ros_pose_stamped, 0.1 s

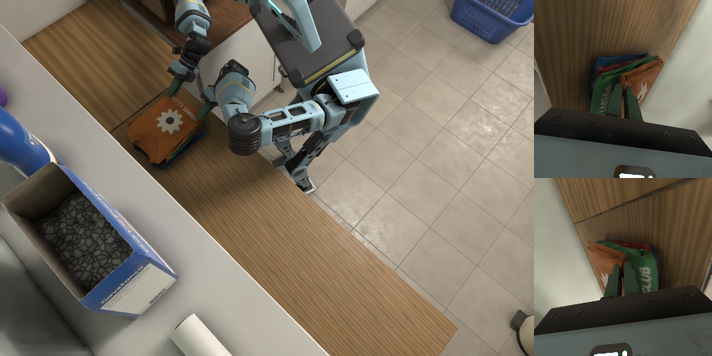R 525 -138 995, 71 29 -65, -59 -27 -76, 6. L 462 2 995, 76 14 -64, 59 27 76, 6. Base. Camera 558 754 2134, -18 -35 -92, -91 41 2
right_pose: {position: {x: 0.5254, y: -0.1376, z: 0.9950}, orientation: {x: -0.760, y: 0.496, z: -0.240, w: 0.345}}
right_gripper: {position: 0.0060}
left_pose: {position: {x: 0.4618, y: 0.0018, z: 0.9951}, orientation: {x: 0.522, y: 0.738, z: 0.305, w: 0.298}}
left_gripper: {position: 0.0062}
base: {forward: 0.0000, left: 0.0000, turn_left: 0.000}

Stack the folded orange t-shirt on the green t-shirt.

right_pose: {position: {x: 0.5206, y: -0.1392, z: 0.9950}, orientation: {x: -0.760, y: 0.496, z: -0.241, w: 0.346}}
right_gripper: {position: 0.0042}
left_pose: {position: {x: 0.4569, y: 0.0001, z: 0.9951}, orientation: {x: 0.523, y: 0.738, z: 0.306, w: 0.298}}
left_gripper: {position: 0.0041}
base: {forward: 0.0001, left: 0.0001, turn_left: 0.000}
